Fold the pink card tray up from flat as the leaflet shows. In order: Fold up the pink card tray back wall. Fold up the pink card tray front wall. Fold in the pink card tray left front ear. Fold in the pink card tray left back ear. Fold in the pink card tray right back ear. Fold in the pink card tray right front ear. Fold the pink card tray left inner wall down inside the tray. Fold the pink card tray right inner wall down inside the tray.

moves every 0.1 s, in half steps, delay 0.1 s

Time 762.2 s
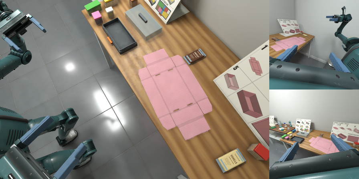C569 R456588258556520580583482447110e448633168 L393619349574518435434502425110e326679373

hold
B504499500
B513495501
B525490502
B536485502
B546482503
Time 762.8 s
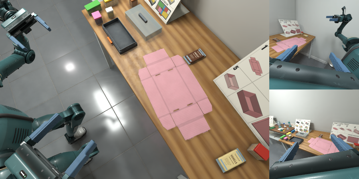C569 R463588260556519580583482447110e454633170 L400619351574518435434502425110e332679374

B553480503
B556479504
B557478504
B554478503
B550480503
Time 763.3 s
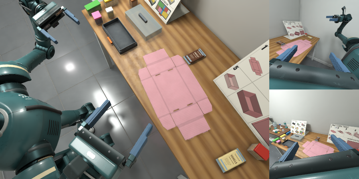C569 R498588269555520581583482448110e492633180 L433619359575518436435502424110e366679382

B542484503
B533488502
B521492501
hold
hold
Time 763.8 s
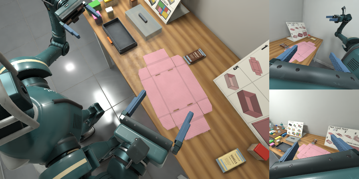C569 R515588274554520582584482449110e508633184 L449619364575518437436502424110e382679386

hold
hold
hold
hold
R517520507494500515500 L533510488504500511500
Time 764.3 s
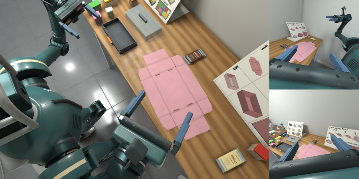C569 R513588274554519582584482449110e508633184 L448619363576518437436502423110e381679386

R537540516489502532491 L565522477510502523495
R548554520487504541500 L584528471513502528500
R548560520485504541482 L590532470513500530488e563454514
R552568520481504544500 L598538467516498532500e578456505
R556572519481504544484 L601544464516498532492e583456496
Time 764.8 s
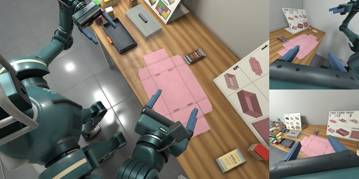C569 R526603279544549576585506447089e512634191 L471627356567544440435494424097e395668390

R556578519479504542500 L605548462518496531500e587456487
R554584519479506542481 L607552459520496531492e590458479
R554590517476506541500 L606558458521494531500e590460468
R555592515476508537480 L604562458523492529491e587462461
R553594515477510532500 L602564458522492525500e581466454
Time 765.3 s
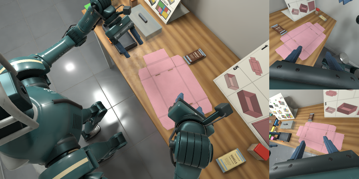C569 R541626284522577560575525439053e516638200 L499643345551572453441490420073e419656384

R551596514479510530481 L598566459520490523492e578470446
R548596510478510526500 L593568460520488521500
R546594508480512524482 L589568461519486519492
R542590509481512519500 L583568462519486515500
R539586505482512515475 L573564465518486513488
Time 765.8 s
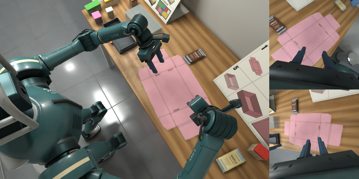C569 R554652288506591541562529427021e519643210 L524661335539588473451494413056e439649368

R535580504484512513500 L566560469516486511500
R529570503488512510500 L556554472514488510500
R517542503 L532532484
R504512501498502500500 L509510494
hold
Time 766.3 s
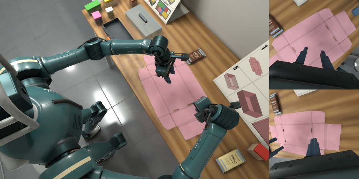C569 R561667288502594533554527420000e520646215 L535672330534593484459500409044e447645355

hold
hold
hold
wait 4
L502500498e495484509
Le496466515
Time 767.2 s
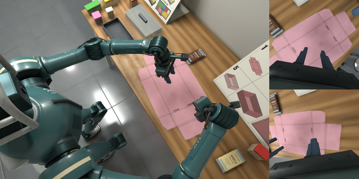C569 R560667288502595533554526420000e520646215 L535672330534593484458500409044e447644356

R500498500 L500500500e495460517
Le494466515
Re500502502 L500500498e495466509
L500500498e497468507
Le497478505
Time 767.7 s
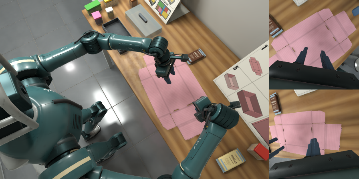C569 R560666288502595533554526420000e520646215 L535672330534593485459500409044e445636359

hold
hold
hold
R511530502502498500500 L503524508500496502500
R523562506502496498500 L506550513500490502500
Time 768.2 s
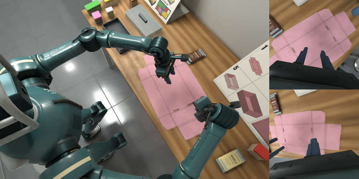C569 R561667289502594533554527420000e519647215 L535672330535593485459500409044e445634359

R530574509502494498500 L509560517500488500500
R528570509504494497500 L507556517500488500500
R528568507504494497500 L507554517500490500500
R525568506504494497500 L509556515500490500500
R515558504 L506550509
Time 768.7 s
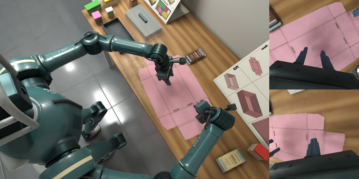C569 R568687291502594535559528424000e519654218 L537688334535593488469500405044e445641360

R504542499500500500500 L500538500
R495522495498500502500 L490520491500504498500
R488516488497500505500 L481510485500512500500
R476516478495500509500 L465510472498520502500
R469516471494500513500 L454510459498526502500
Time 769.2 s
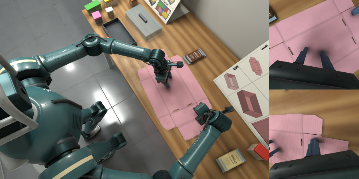C569 R568692290501593536559529425000e518656215 L535694333536592488465501406045e443644363

R464518468494500515500 L450510454498530502500
R464518468494500515500 L450510454499530504500
R464516468492500515500 L448508454501530504500
R464516468492498515500 L450508454500530502500
R462516468492498514500 L450508454498530502500
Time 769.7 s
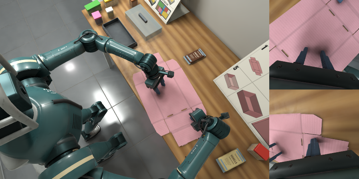C569 R560692283490594533556533424000e516656209 L522694321532592479442501419044e438646369

R462516468494500513500 L448508456499528504500
R462516468 L448508456500528502500
R462516470 L450508456500528502500
R467516473 L459508464501522504500
R474516478 L469508471501516504500
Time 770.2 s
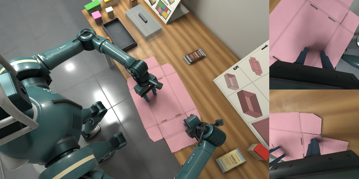C569 R551692275485594532554534423000e513656200 L510694310525592471423501436044e436647371

R484516487 L481508483500510502500
R491516493
R493516495
hold
L500506500500500502500
R495512497 L512492510500494502500
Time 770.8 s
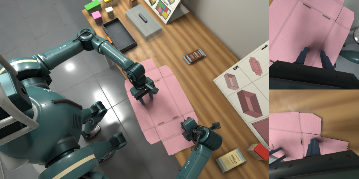C569 R549692273485594532554535423000e513656198 L507694308523593470420501440044e436647371

R495510497 L526480522500486502500
L538480532500478500500
L541494536500476500500
L529516526500486500500
R495510495 L509528507
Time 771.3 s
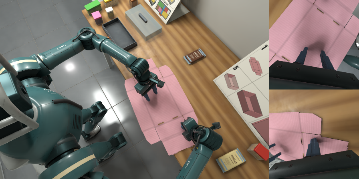C569 R549692273485594531554534423000e513656198 L515691315527593474430500428044e437646370

L492522491500504500500
R495510493 L481510481500510500500
R494510491 L464510468500518502500
R494510489 L454510457500524502500
R494510489496500503500 L449510452500522502500
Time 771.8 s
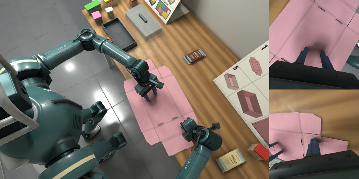C569 R549692273484594531554535423000e512656197 L510694311525593472425501434044e436647371

R494510489 L451510452500518502500
R494510491 L458510458
R495510493 L468510469
L479510481
hold
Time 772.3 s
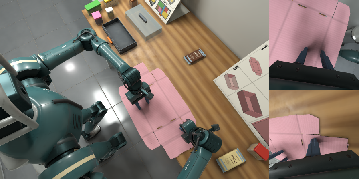C569 R547692271484594531554535423000e512656196 L501694301522593470419501442044e436647371

hold
L497510496498502502500
hold
L497510496500502502500
L498506498
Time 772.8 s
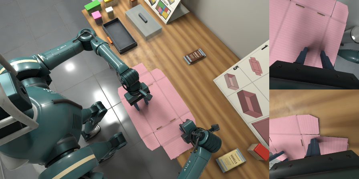C569 R547692271484594531554534423000e512656196 L500694301523592469418501442044e436647371

L507494507
L518480519500498502500
L532480531500494500500
L536494534500492500500
L524516522
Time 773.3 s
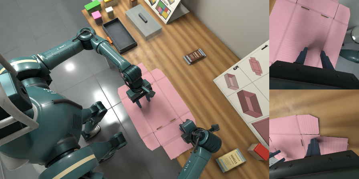C569 R547692271484594531554535423000e512656196 L505691306523593470420500440044e436646371

L507528507
L497522494500502500500
L492510489500504500500
L482510477500506502500
R502510498 L477510470500508502500
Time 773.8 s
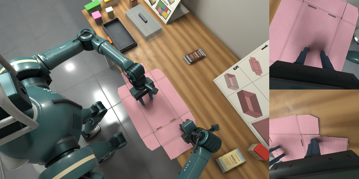C569 R547692271484594531554534423000e512656196 L506694306523593470420501440044e436647371

L477510471
R502510500 L482510477
L489510486
hold
hold
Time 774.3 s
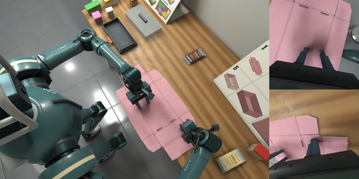C569 R548692271483594530554534423000e512656196 L502694302522593470418501443044e436647371

R505492505500506486500
R511476514500512476500
R514472534497510484500
R514480557492506501500
R517492578490502514500
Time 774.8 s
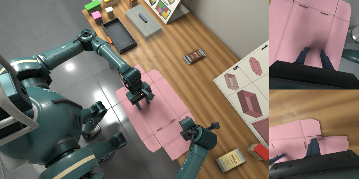C569 R550688276495596529552527419000e515655202 L502694302522593470418501443044e436647371

R517496590490500522500
R516498595488500524500
R517500590488500524500
R518508568489500520500 L500508498503500493500
R518516548492500514500 L500508500508500486500
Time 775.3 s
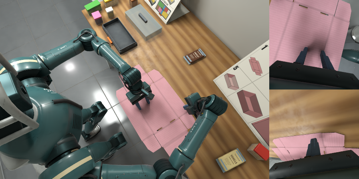C569 R554687300475595519546529416000e519650238 L502694302523593470418501443044e436647371

R520520535494500511500 L500508502511500482500
R509518519495500507500 L500508502514500477500
R492514501498500502500 L500508502516500475500
R486508488 L500508502511500482500
R482504487
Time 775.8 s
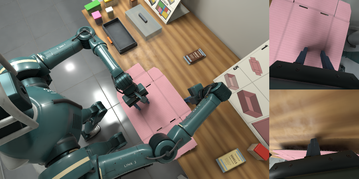C569 R555691305468593515544529415000e518649246 L502693301541589481421524444045e435645373

R484502491 L502510502497500509500
R493500495 L502512502492500522500
R496496499 L503514504485500529500
R493494497 L503518504483500529500
R489488494 L502522502488500522500
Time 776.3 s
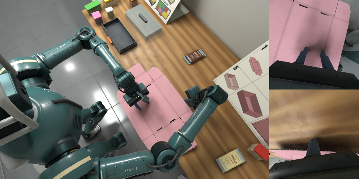C569 R552691304468594515544528415000e519651242 L502693301529592473418509443044e436646372

R483482493 L502526502492500515500
R478474490502500498500 L502526502
R476470488505500493500
R473472484507500491500
R469476483508500488500
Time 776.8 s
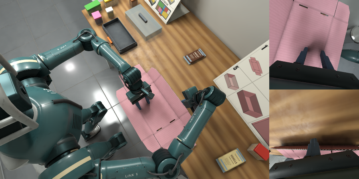C569 R547685301472595517545528415000e519652231 L502694302522592468418500443044e436647371

R466480479508500486500
R464486478508500486500
R461494476510500486500
R459504476510498486500
R464514480508498488500
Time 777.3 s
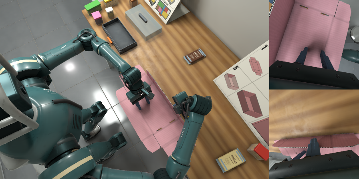C569 R537681295486596526549529418000e518655214 L502694301522592468418500443044e436648371

R473520484507500491500
R480518489
R488514492500498500500
R493494495
R493470497
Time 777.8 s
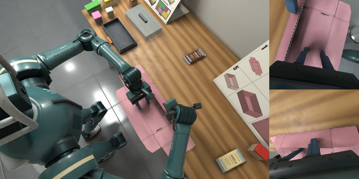C569 R532683292493595530551529419000e516656207 L502694301522592468418500443044e436648371

R489450494
R478444488
R469480483503500504500
R465530486509500505500 L500520502501500504500
R474570492509500503500 L496508501504500501500
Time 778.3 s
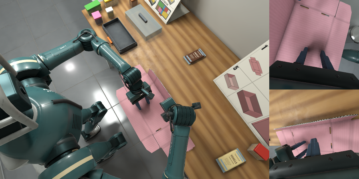C569 R525675288492595532551531420000e515655202 L502694301522592468418500443044e436648371

R489590498 L490494500510502496488
R496582501 L481480497513504494500
R498562500 L472470493512502490481
R500536500 L454476481518498487500
L434488473524494484488
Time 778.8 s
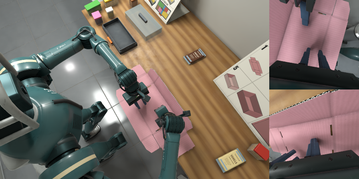C569 R523693288492593535551534421000e512660198 L497689300527594478417511445019e436641372

L426494468527492481500
L421496467527490481489
L426510468526492483500
L438526470524494486500
L462522480515496491500
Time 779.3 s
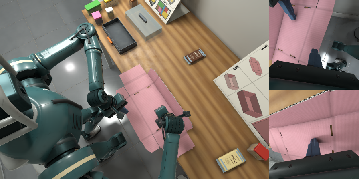C569 R523693288491593535551534421000e512660198 L477689291544590503426539445000e444634362

L486510492
hold
hold
hold
hold
hold
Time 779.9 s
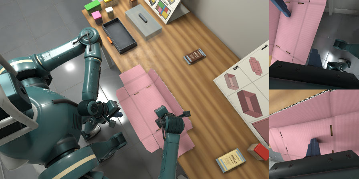C569 R523693288491593535551534421000e512660198 L474691289546588508427543446000e445634360

L502502500
hold
L502502500
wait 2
L503528506500502500500
L506558513500506500500
Re498504500 L521578519e492532514
L534576519
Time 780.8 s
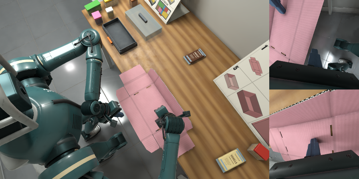C569 R523693288491593535551534421000e512660198 L476702292547588507426543448000e444639361

L524528512
L511472506
L507438505
L511430506
R500522498 L520432509
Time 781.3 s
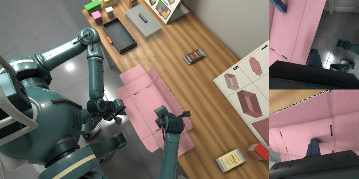C569 R523693288491593535551534421000e512660198 L479696294546588506426543448000e443635364

L527440514
L536452518500500500500
L542462521498500502500
L549470524497500505500
L551482526497502507500
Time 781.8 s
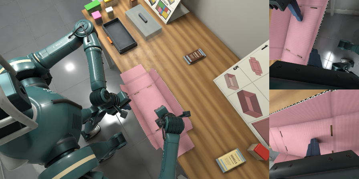C569 R523693288492593536551535421000e511660198 L487684298544590505424540448000e440629367

L553494527495502507500
L551506526493502509500
L544514523493502509500
L538518520493502509500
L527518514495502507500
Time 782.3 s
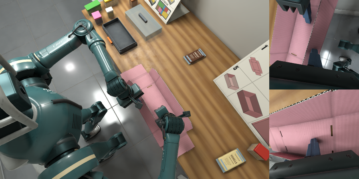C569 R523693288492593536551535421000e511660197 L498686304535594499420529448000e439632369

L520510509499500504500
L511482504498500502500
L501452504496500503500
R497522496496498503500 L476440516490494504500
L454442526484488503500
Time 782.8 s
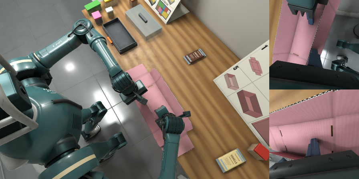C569 R523693288492593536551535422000e511660197 L498678306531595494419523446000e437630371

L436458531481486507500
L428476529480490512500
L422496528480494514500
L415510527483496517500
L411518527483496519500e431522548
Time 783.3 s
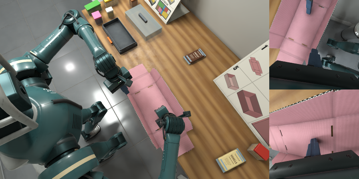C569 R523693288491593536551535422000e511660197 L477673314523595479423505436000e421632385

L419518526483496517500e427520545
L450512515488498512500
L483504505
hold
hold
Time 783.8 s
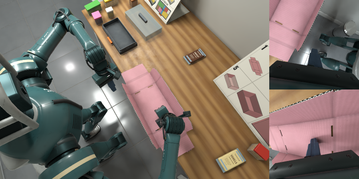C569 R523693288491593536551535422000e512660198 L466675317516594471424493435000e411635391

L508536511500496502500
L518566521498494502500
L537558528498492502500
L560532530498492502500
L573516526498490502500
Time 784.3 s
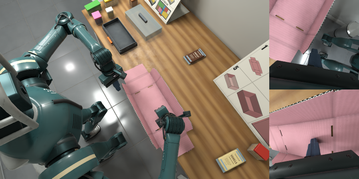C569 R523693288492593536552535422000e511660197 L471686322516595472428492431000e410641392

L579510521499488504500
L582504502499486504500
L581506478499484504500
L565504452498482502500
L546500435498482502500
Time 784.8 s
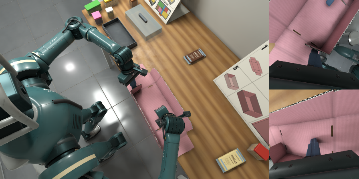C569 R523693288492593536551535422000e512660198 L493688321516595472439487422000e425642382

L521498432496484503500
L497500438496484503500
L486502454496484503500
L487494470498486502500
L499462492
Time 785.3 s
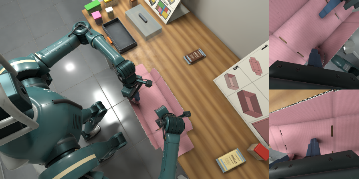C569 R523693288491593536552535422000e512660198 L494687307518594473452484414000e432641376

L517430515498496502500
L538432544497488505500
L554452566497478507500
L564472578497472507500
L569482584495474505500
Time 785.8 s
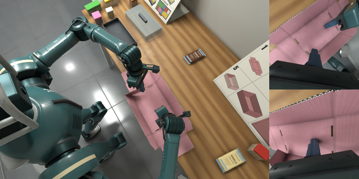C569 R523693288492593536552535422000e511660197 L504672319519595473466481408000e433634376

L571494585497478505500
L575504585499480504500
L577510582499482504500
L573516583496482503500
L557532571496480503500
